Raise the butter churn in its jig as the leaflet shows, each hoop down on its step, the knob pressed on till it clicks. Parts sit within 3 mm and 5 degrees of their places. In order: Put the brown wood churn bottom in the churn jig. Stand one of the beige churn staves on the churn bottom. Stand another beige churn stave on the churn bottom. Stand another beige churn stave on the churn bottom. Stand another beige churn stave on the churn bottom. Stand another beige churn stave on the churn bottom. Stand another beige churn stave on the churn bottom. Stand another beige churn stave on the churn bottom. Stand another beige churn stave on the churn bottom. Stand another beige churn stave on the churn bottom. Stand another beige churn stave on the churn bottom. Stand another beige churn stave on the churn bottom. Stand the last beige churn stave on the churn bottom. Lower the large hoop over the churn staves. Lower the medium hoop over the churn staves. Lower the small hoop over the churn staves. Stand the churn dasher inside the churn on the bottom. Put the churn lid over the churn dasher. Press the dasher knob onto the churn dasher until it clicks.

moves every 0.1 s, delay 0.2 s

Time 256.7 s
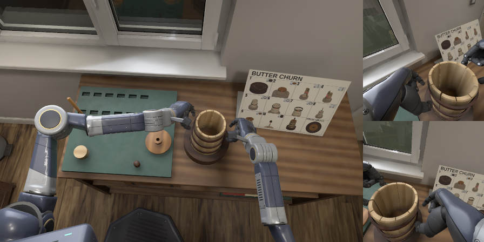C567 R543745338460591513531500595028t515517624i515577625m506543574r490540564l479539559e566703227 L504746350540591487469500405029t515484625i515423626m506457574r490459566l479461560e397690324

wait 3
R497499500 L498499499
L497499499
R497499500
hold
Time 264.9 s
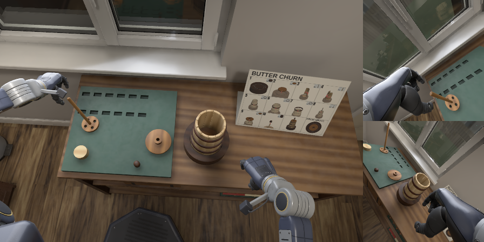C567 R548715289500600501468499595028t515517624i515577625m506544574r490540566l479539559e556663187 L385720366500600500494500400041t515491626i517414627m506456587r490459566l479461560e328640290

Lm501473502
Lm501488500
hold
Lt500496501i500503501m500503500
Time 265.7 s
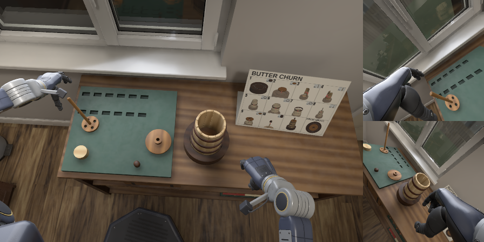C567 R548715289500600501468499595028t515517624i515577625m506544574r490540566l479539559e556663187 L385720366500600500494500400094t515508624i524398625m506400625r490459566l479461560e328640290

Lt500489500i500510500m500512500
Lt500486500i500511500m500512500
Lt500488500i500510500m500512500
Lt500501500i500500499m500501500
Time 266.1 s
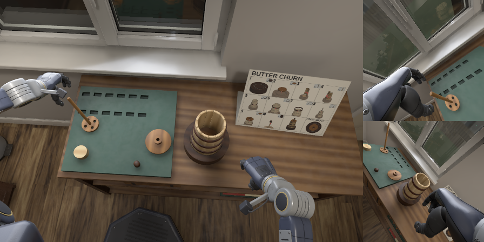C567 R548715289500600501468499595028t515517624i515577625m506544574r490540566l479539559e556663187 L385720366500600500494500400061t515491625i524415626m506415625r490459566l479461560e328640290

Lt500497499i500503499m500503499r500500499l500500499
Lt500498500i500505500m500503500r500501500l500501500
Lt500496499i500504500m500504499l500500499
Lt500494499i499504500m500504499r500500498l500500498
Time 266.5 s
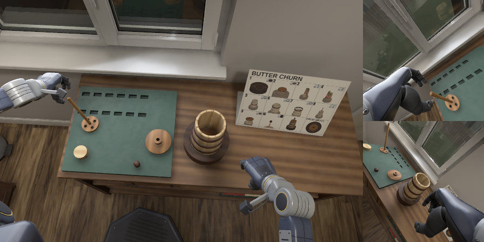C567 R548715289500600501468499595028t515517624i515577625m506544574r490540566l479539559e556663187 L385720366500600500494500400047t515483625i524421625m506422625r490459566l479461559e328640290

Lt500501500i500501500m501500500r500500501l500499500
Lt500497500i500502500m500501500r500499500
Lt500502501i500499500m500499501r500500501l500500502
Lt500496500i500502500m500502500l501500500
Lt500501500i500500501m500500501l500500501
L500500499t500501500i500501500
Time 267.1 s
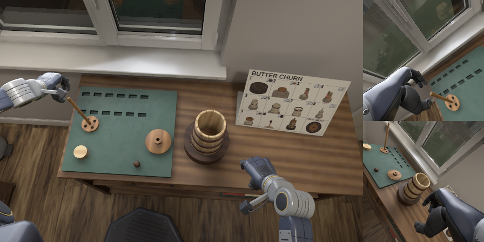C567 R548715289500600501468499595028t515517624i515577625m506544574r490540566l479539559e556663187 L385720366500600500494500400035t515477624i524428625m506428625r490460566l479461559e328640290

L501507499i500499500
L501518499
L500524499
L500525499t500499500i500502500m500502500
L500522498t500495500i500505500m500506500
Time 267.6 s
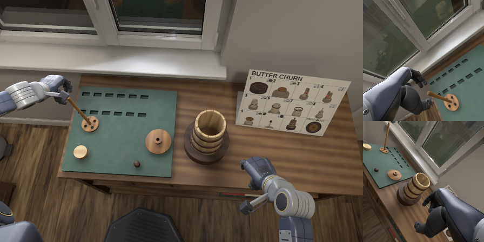C567 R548715289500600501468499595028t515517624i515577625m506544574r490540566l479539559e556663187 L385725366500600500494500400037t515479624i524427625m506427626r490460566l478461560e328643291

Re500500501 L500519498i500505500e502513503
L499511499i500505500m500506500e502506503
L499504499t500496500i500505500m500506500
Li500505500m500506500
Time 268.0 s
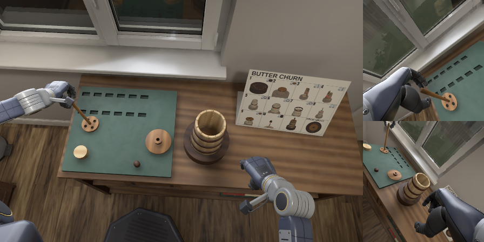C567 R548715289500600501468499595028t515517624i515577625m506544574r490540566l479539559e556663187 L385734366500600500494500400028t515475624i524432625m506432626r490460566l478461560e328650292

Lt500496500i500505500m500506500
Lt500496500i500505500m500506500
Lt500496500i500505500m500506500
Lt500496500i500506500m500506499
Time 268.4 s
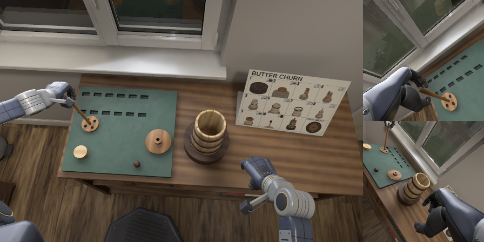C567 R548715289500600501468499595028t515517624i515577625m506544574r490540566l479539559e556664187 L385735366500600500494500400018t515471624i524438626m506439626r490460566l478461560e328651293

Lt500496500i500506500m500506499
Lt500496500i500506500m500506500
Lt500501500i500506500m500501500
Lt500496499i499502499m500501499l501500499
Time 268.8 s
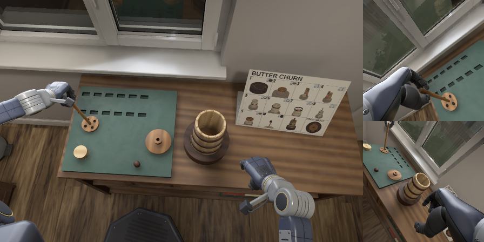C567 R548715289500600501468499595028t515517624i515577625m506544574r490540566l479539559e556664187 L385735366500600500494500400007t515467625i524444626m506446625r490460566l478461560e328651293

L500500499t501491497i499503498m500502498r500500498l501500497
Li499501498r500500497
L500496499t501493498
L500491499t500495499i499503499r500500497l500500498
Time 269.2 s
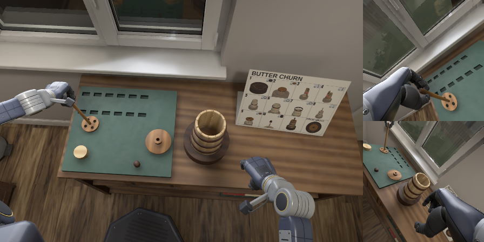C567 R548715289500600501468499595028t515517624i515577625m506544574r490540566l479539559e556664187 L385735366500600500494500400006t515466624i524445626m507447625r490460565l479461558e328651293

L499481499r500500497l500500498
L499472499i499504499l500500498
L505464498t500494498r500499498l500500498e501474499
L514460497500502500500l500499498e505473503
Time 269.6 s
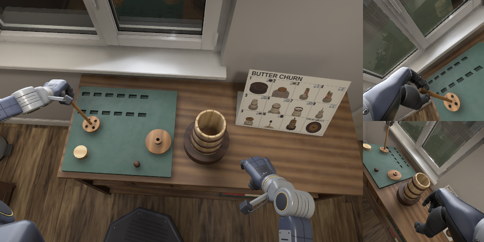C567 R548715289500600501468499595028t515517624i515577625m506544574r490540566l479539559e556664187 L385729366500600500494500400006t515466624i524444626m507447625r491460561l479460556e328648292

L527463495500504500500t501492498m499503498r499499498l500499498e508476507
L539469493500505500500i499505498r499499498l500499498e515482515
L547473491500506500500r500499498l500499498e516497519
L550475491500506500500t500493498r500499498e518505522
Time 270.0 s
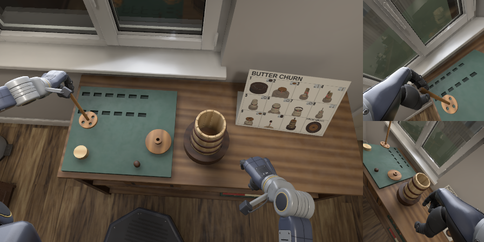C567 R548715289500600501468499595028t515517624i515577625m506544574r490540566l479539559e556663187 L393714365500600500490500400005t515466624i524444626m506447625r490459559l479459553e329637293

L550476491500506500500r500499498e520503523
L549475491500506500500e523504524
L549475491500506500500
L549475491500507500500
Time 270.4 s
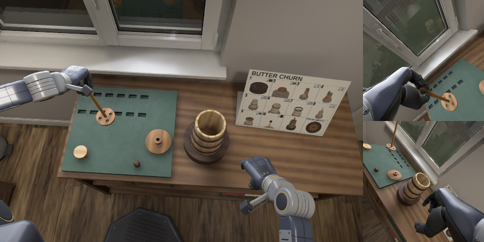C567 R548715289500600501468499595028t515517624i515577625m506544574r490540566l479539559e556663187 L418701361500600500480500402004t515465624i524445626m506447625r490458556l478459552e340637304

L548475491500507500500
L548475490500506500500e535488519
L548475491500506499500e538486517
L548475491500506499500e539488515
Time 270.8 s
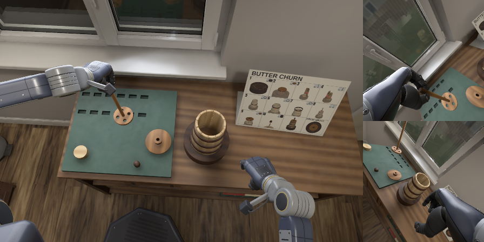C567 R548715289500600501468499595028t515517624i515577625m506544574r490540566l479539559e556663187 L437692358500600500472500404004t515465624i524445625m506447625r490458556l478459552e350635312

L548475491500507500500e540490513
L548475491501507500500e542492511
L548476491501506499500e543492508
L548478491500506499500e545494506
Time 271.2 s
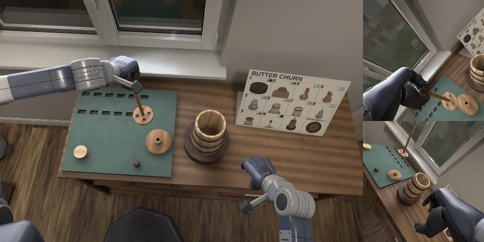C567 R548715289500600501468499595028t515517624i515577625m506544574r490540566l479539559e556663187 L461680354500600500461500408004t515465624i524445625m506447625r490458556l478459552e372629319

L548481491500506500500e545497504
L548484491500506500500e546497501
L549488490500507499500e546498498
L549492490501507499500
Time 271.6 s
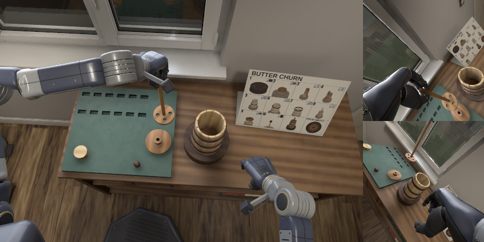C567 R548715289500600501468499595028t515517624i515577625m506544574r490540566l479539559e556663187 L480673351500600500454500411004t515465624i524445625m506447625r490458556l478459552e386627321

L548495491501506499500
L547498491500506499500
L547499491500506499500e547506487
L547500490501506500500e548506482
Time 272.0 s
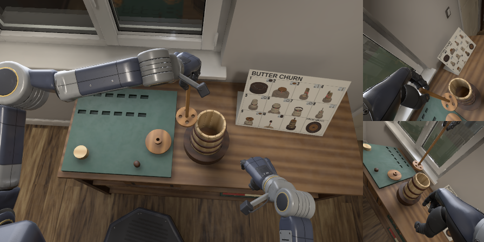C567 R548715289500600501468499595028t515517624i515577625m506544574r490540566l479539559e556663187 L503670347500600500446500416004t515465624i524445625m506447625r490458556l478459552e406628319

L538502492501505500500e540506482
L525506494501503499500
L512505497501502499500
hold
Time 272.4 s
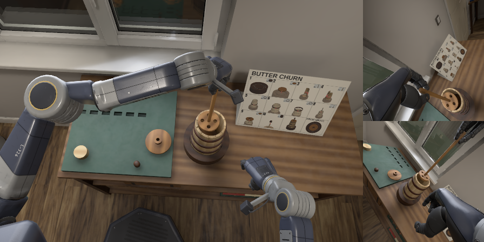C567 R548715289500600501468499595028t515517624i515577625m506544574r490540566l479539559e556663187 L522671344500600500439499421004t515465624i524445625m506447625r490458556l478459552e426630312

hold
hold
hold
hold
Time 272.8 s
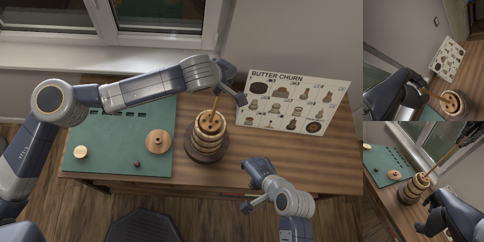C567 R548715289500600501468499595028t515517624i515577625m506544574r490540566l479539559e556663187 L523672344500600500438500422004t515465624i524445625m506447625r490458556l478459552e429632311

hold
hold
hold
hold
